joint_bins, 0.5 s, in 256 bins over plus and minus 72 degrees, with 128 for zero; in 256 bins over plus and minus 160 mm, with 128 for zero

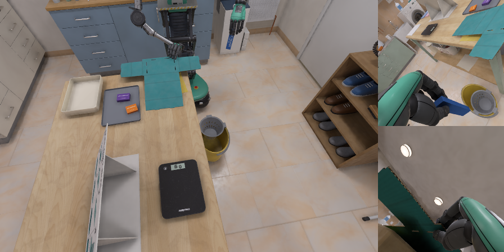R joints 36 16 -95 73 -78 -102 108, 477 -53 933, 94 -33 -13, 17 9 98, 0, tips 16 37 124, 21 49 125, 5 49 125, -12 48 119, -28 48 109. L joints 20 77 -17 120 72 -61 12, 450 298 1058, 0 1 -100, -93 37 0, 8, tips 15 -34 125, 21 -57 126, 4 -57 126, -12 -50 122, -27 -52 109. Torso joints 356. Base. Camera 1478 -43 1657, -55 4 -83, 10 100 -2

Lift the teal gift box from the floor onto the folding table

119 114 133 96 118 125 147 1 128 128 128 128 128 128 128 129 128 128 128 128 128 128 128 128 128 128 128 128 128 128 0 128 131 129 128 126 128 128 127 128 128 128 128 128 128 128 128 128 128 128
